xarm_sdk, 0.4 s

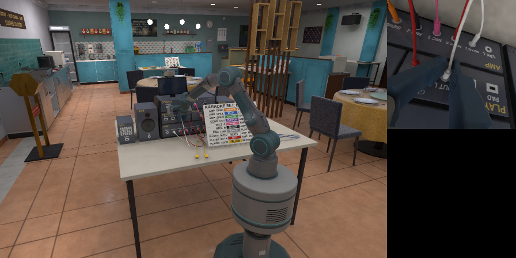R 642 372 947, 63 9 -77, -14 99 0, 10. Base. Camera -1010 593 1511, 92 -18 -36, -19 -98 -1
arm.set_servo_cartesian([642.4, 371.9, 946.9, -179.9, 39.6, -172.1])
arm.set_gripper_position(97)
base.move(0.0, 0.0, 0.0)

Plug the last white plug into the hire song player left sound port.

arm.set_servo_cartesian([641.0, 370.4, 947.0, -179.8, 39.6, -171.9])
arm.set_gripper_position(240)
base.move(0.0, -0.1, 0.0)
